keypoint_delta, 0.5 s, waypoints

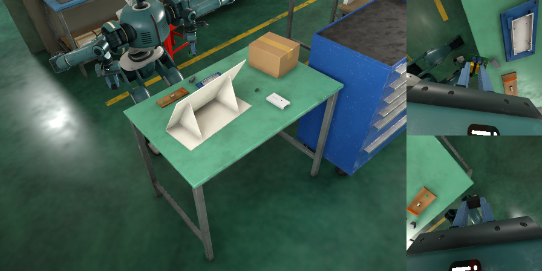R -540 969 1331, 0 100 0, -99 0 -17, 27. L -149 1000 1643, 0 100 0, 8 0 -100, 19. Base. Camera 1943, -7 72 69, 100 9 0

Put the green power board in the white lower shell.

R500500500473500496526500505 L499500500500499519503499482 B514517478
